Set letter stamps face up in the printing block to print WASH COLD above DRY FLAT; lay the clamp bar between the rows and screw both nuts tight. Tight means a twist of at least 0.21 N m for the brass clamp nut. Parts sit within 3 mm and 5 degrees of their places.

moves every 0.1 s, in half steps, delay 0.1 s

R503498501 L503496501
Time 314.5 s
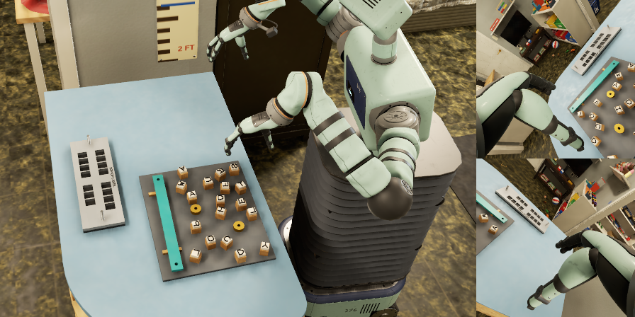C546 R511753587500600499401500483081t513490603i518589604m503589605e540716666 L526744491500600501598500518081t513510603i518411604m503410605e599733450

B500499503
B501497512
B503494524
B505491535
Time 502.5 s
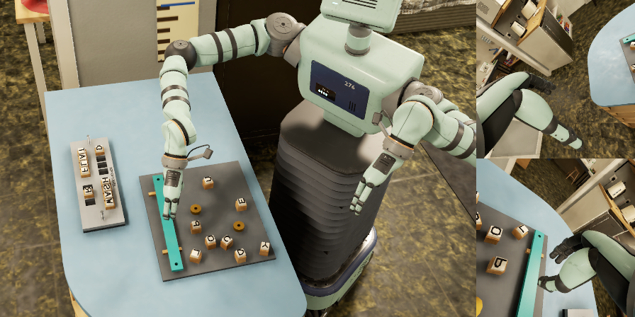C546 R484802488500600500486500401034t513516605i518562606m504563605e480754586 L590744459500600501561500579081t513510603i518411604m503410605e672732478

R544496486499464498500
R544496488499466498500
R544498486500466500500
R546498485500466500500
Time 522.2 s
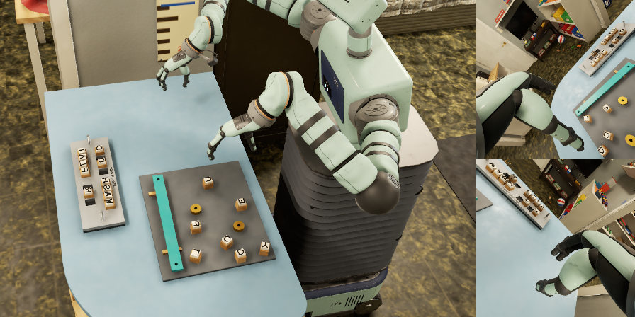C546 R474788598501600499402500479047t512510604i517570605m504569605e516741677 L513744490500600501597500522081t513510603i518411604m503410605e589732453

B501512425
B501511428
B501510432
B501510438
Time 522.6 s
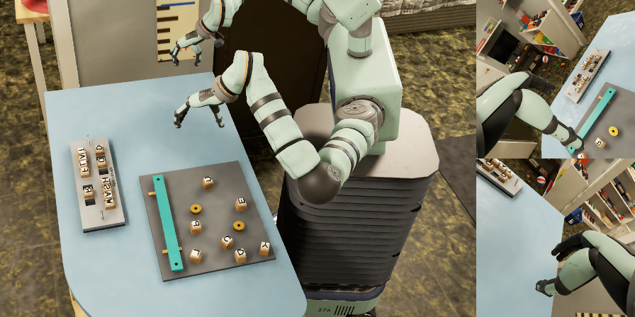C546 R481787626500600499400500502047t512510604i517570605m504569605e541741692 L494744511500600501600500499081t513510603i518411604m503410605e559732458

B501509443
B501508450
B500507456
B500505463
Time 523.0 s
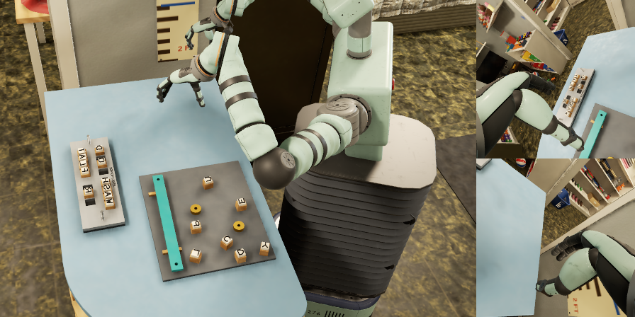C546 R491787645500600499402500520047t512510604i517570605m504569605e561741700 L483744530500600501598500481081t513510603i518411604m503410605e537732466

B501504471
B500503480
B500502488
hold
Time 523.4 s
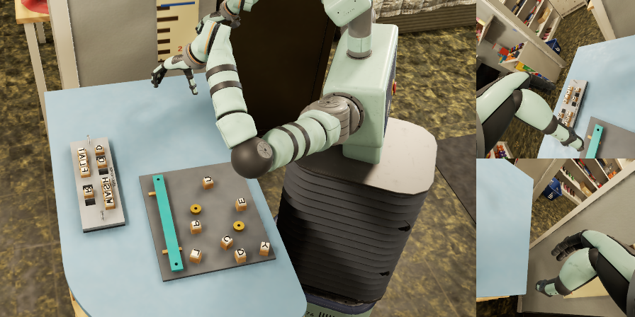C546 R497787654500600499404500529047t512510604i517570605m504569605e573741703 L479744541500600501596500473081t513510603i518411604m503410605e526732472

hold
hold
hold
hold
L504500501500502500500
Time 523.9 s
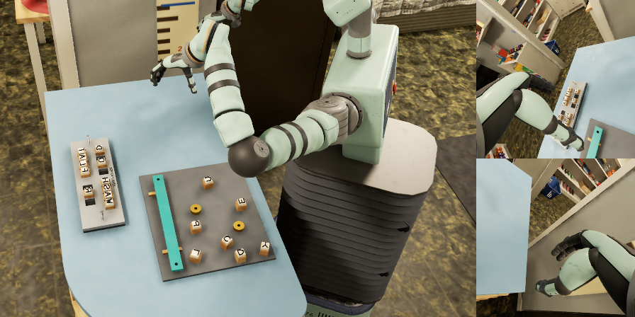C546 R498787656500600499405500530047t512510604i517570605m504569605e573741703 L479744542500600501596500471081t513510603i518411604m503410605e526732472

L504508501497506497500
L506518500496512495500e492516502
L509528501493518492500
L513538502493522490500e488532502
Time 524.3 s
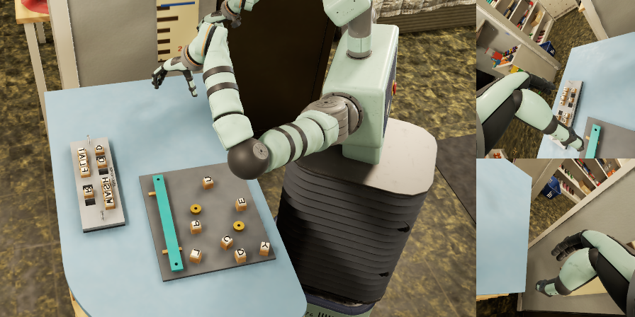C546 R498788655500600499405500530047t512510604i517570605m504569605e573741703 L479748542503600498594496465081t513510603i518411604m503410605e525734472

Re497502499 L516546499492528488500e487544500
L520554496491532486500e491548499
L523560493493536483500e494554495
L527568487496540482500e499564492
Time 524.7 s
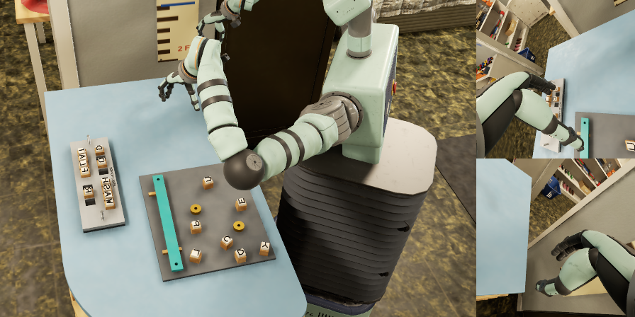C546 R497787656500600499405500530047t512510604i517570605m504569605e573741703 L483759542512599490582485445081t513510603i518411604m503410605e524742471

L530570482498544482500e507572489
L534568476501546483500e515572487
L540572468505546484500e527576481
L544574461510544484500
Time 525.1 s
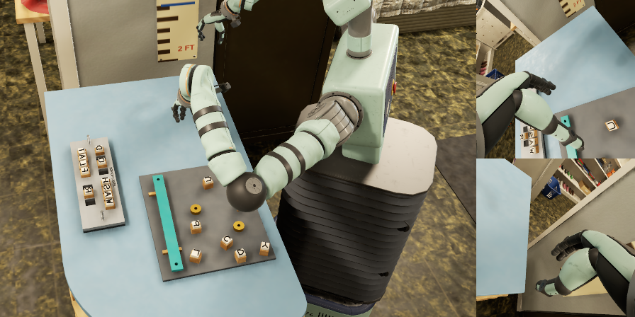C546 R498788655500600499405500530047t512510604i517570605m504569605e573741703 L490776537520597485556476421081t513510603i518411604m503410605e526756468

L546568454513542488500e551572475
L551566448516540491500
L555562441517536493500
L557556434518532496500e585548469
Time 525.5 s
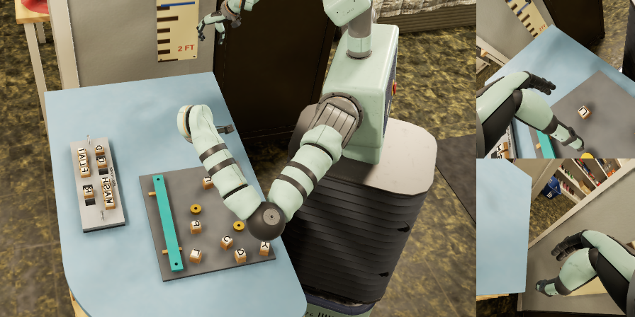C546 R498787655500600499405500530047t512510604i517570605m504569605e573741703 L500791526523597490527483405081t513510603i518411604m503410605e539774462

L559548429517528501500e595532468
L562540426516524503500e600520470
L566532424514520504500e603506474
L566524424511516507500e602494478
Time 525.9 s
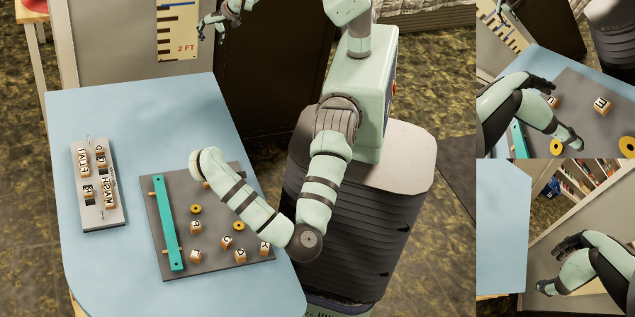C546 R498787655500600499405500530047t512510604i517570605m504569605e573741703 L512801512521598498509496400081t513510603i518411604m503410605e561783455

L567516426509514510500e601482481
L566508429506512511500e596472484
L561500434501510510500e587464491
L557492442499510511500e578458494
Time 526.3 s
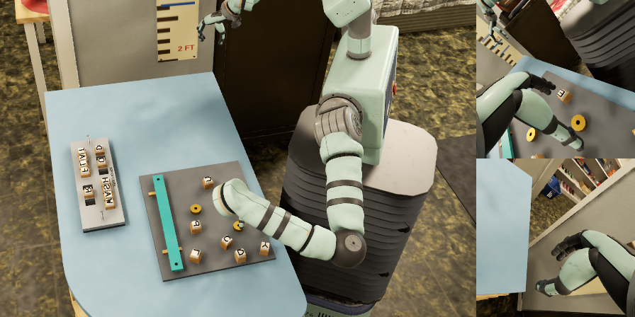C546 R498788655500600499405500530047t512510604i517570605m504569605e573742703 L528806493511599504498505400081t513510603i518411604m503410605e585780451

L555488447497510509500e568456497
L547486456496508508500e556458499
L538484463496506508500e547460502
L531488473495506506500
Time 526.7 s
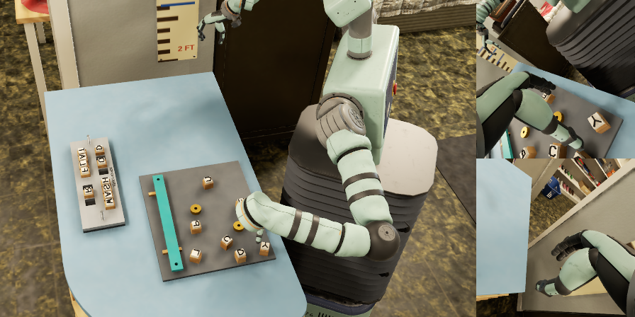C546 R498788655500600499405501530047t512510604i517570605m504569605e573741703 L538804482504600503491503400081t513510603i518411604m503410605e602771451

L525486479495504504500e526472502
L517492486
L509494495498502501500
hold
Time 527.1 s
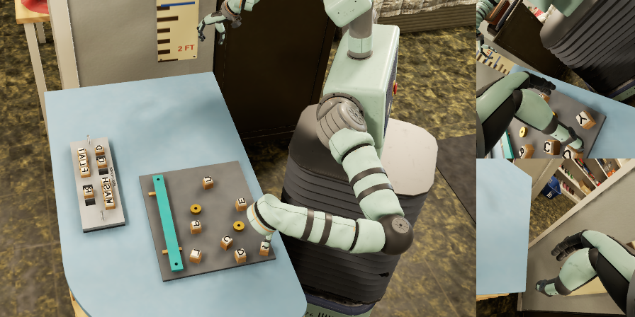C546 R498787655500600499405500530047t512510604i517570605m504569605e573741703 L543802478501600500489500401081t513510603i518411604m503410605e609766451

hold
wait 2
L503496501
L503494501
L503494501
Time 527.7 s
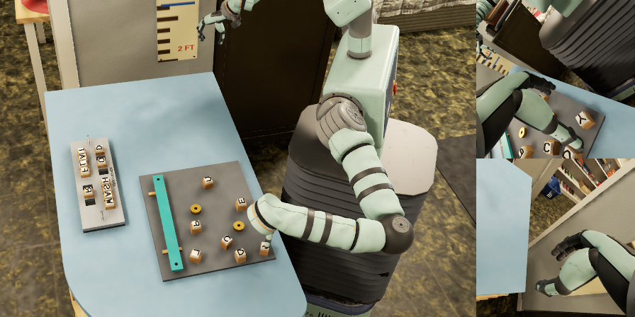C546 R498787655500600499405500530047t512510604i517570605m504569605e573741703 L543802478501600500488500401081t513510603i518411604m503410605e609766452

hold
L503496501
hold
Lt500498501i500502501m500502500
L503502501t500493501i500507501m500508500
L502506499t500489501i500511501m500512500
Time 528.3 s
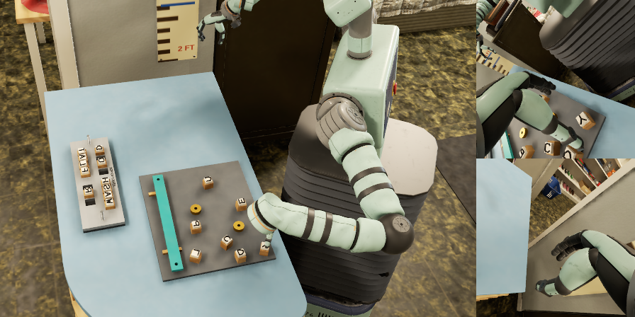C546 R498787655500600499405500530047t512510604i517570605m504569605e573741703 L543801478501600500488500401081t513509604i518412605m503411605e609765452

L500510500t500488500i500512500m500512500
L501516502t500488500i500511500m500512500
L503520501t500488500i500511500m500512500
L502522499503502501500t500487500i500512500m500512500
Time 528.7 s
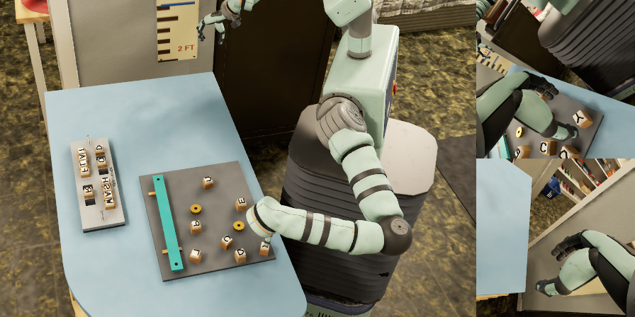C546 R498787655500600499405500530047t512510604i517570605m504569605e573741703 L543805478501600500488500401057t513495604i518426605m504426605e609767452

L500522500t500495500i500502500m500501500
L500522500t501482498i500510499m500505499
L502522499t500499500i500504500m500504500
L502522499t500497500m500505500
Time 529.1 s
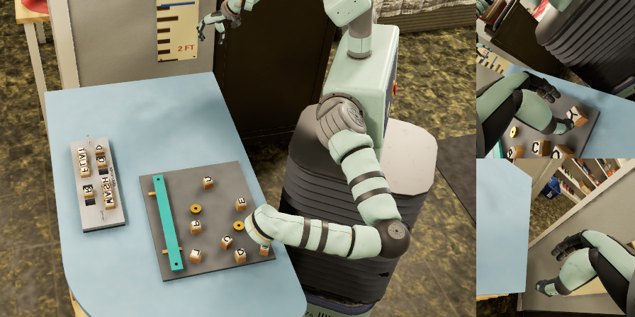C546 R498787655500600499405500530047t512510604i517570605m504569605e573741703 L542811478500600501487501401035t513482604i518436605m504433605e609771453

L502520499t500499500i500502500m500501500
L502518499t501482496i500512498m500505499
L502512499t500501500i501500500m500501500
L502506499i500497500
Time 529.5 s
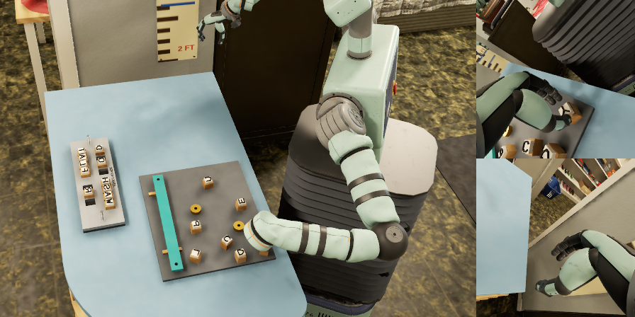C546 R498787655500600499405500530047t512510604i517570605m504569605e573741703 L542816477500600501488501401021t513475603i518444605m504438605e609775454

L503502501
hold
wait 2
L503498501
L502500499498500501500
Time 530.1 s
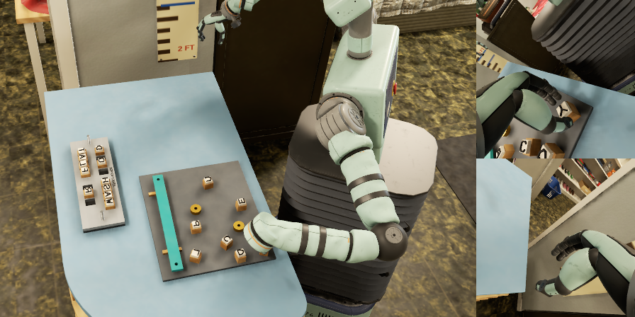C546 R498787655500600499405500530047t512510604i517570605m504569605e573741703 L542817477500600501488501401033t513483604i518438605m504438605e609776454

L502504499
L503506501497500499500
L503506501
L503506501
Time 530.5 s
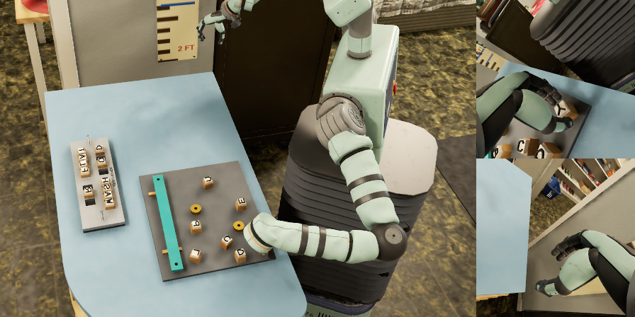C546 R498787655500600499405500530047t512510604i517570605m504569605e573741703 L542818477501600500488500401033t513483604i518438605m504438605e609777454

L503504501
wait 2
Lt500499500m500501500
Lt500495500i500504500m500505500
hold
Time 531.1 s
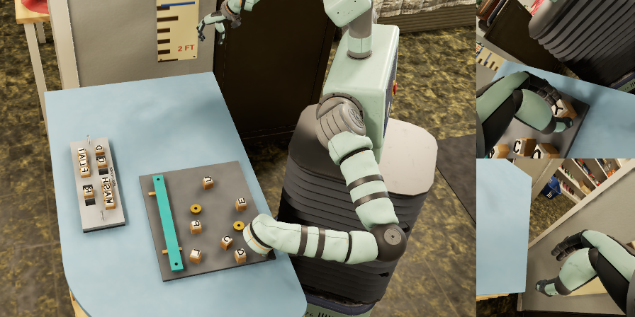C546 R498787655500600499405500530047t512510604i517570605m504569605e573741703 L542820477501600499488499401033t513483604i518438605m504438605e609778455

Li500504500m500505500
Lt500496500i500504500m500505500
Lt500501500i500504500m499500500
Li500504500m500499500
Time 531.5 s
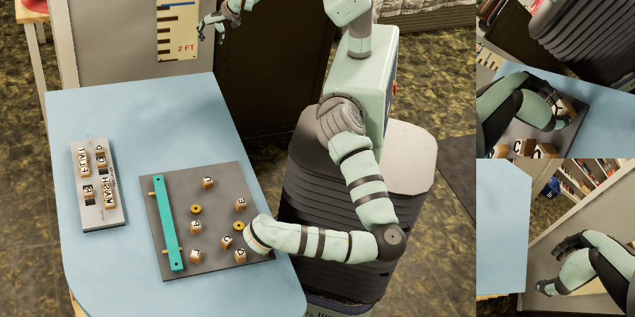C546 R498787655500600499405500530047t512510604i517570605m504569605e573741703 L542820477501600499488499401024t513479604i518442605m504443605e609777455

Lt500495499i500502499m500502499
Lt501486496i500506498m501505498
Lt502478494i500510497m500508498
Li499511497m500507498
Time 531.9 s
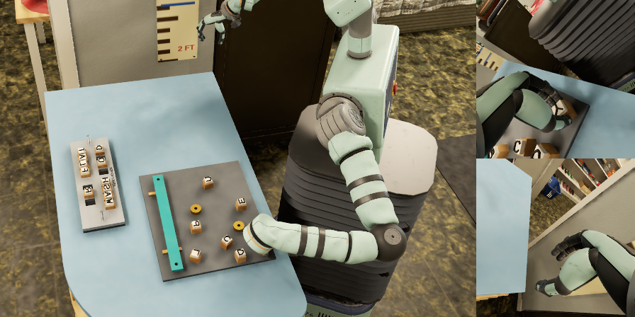C546 R498787655500600499405500530047t512510604i517570605m504569605e573741703 L542820477501600499488499401023t513479604i518444605m503443605e609777455

hold
L502488499i499512496m500508497
L500474500
L500454500t501482494
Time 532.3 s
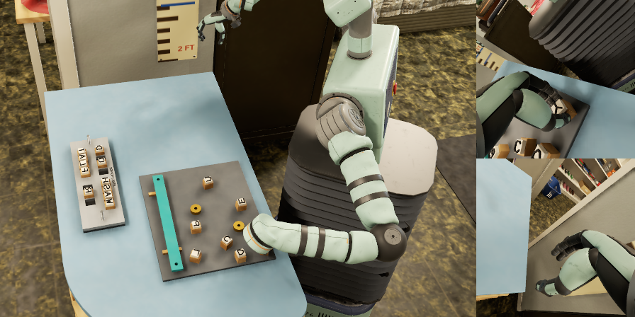C546 R498787655500600499405500530047t512510604i517570605m504569605e573741703 L542819477501600499488499401021t513477604i517443605m503443605e609777454

L501436502
L486438509501492502500
L462452518501480502500
L443472524502472499500e457506489
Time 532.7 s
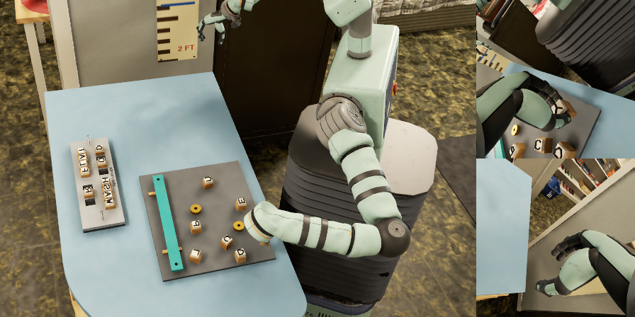C546 R498787655500600499405500530047t512510604i517570605m504569605e573741703 L541807478500600499490499400021t513477604i517444605m503444605e608769452

L433490526502468499500
L426498526501464502500
L427498527501464502500
L429498529501464502500
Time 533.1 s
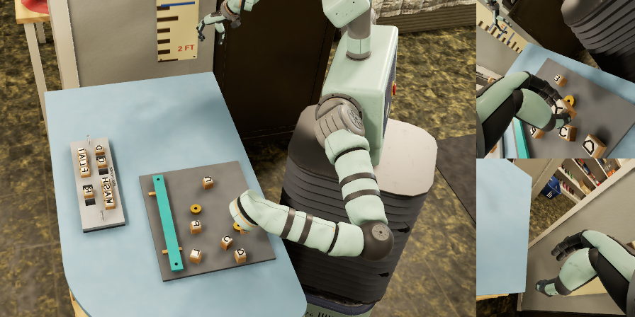C546 R497788655500600499405500530047t512510604i517570605m504569605e573742703 L526804483501600500514499401021t513477604i517444605m503444605e597770449

L429498527501464502500
L427498527501464502500
L427498527499464504500e446506501
L427498527499464504500
